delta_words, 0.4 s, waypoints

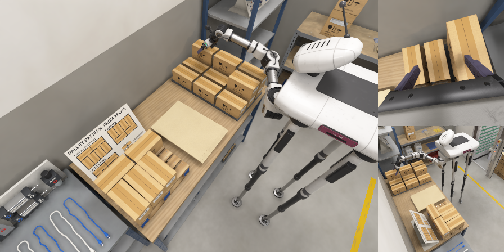R 110 959 1346, -43 82 37, 64 -1 77, 110. Base. Camera 2081, 0 83 56, 100 0 0

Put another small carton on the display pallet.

R right 26 down 4 away 91 tipaway 0 B500500500
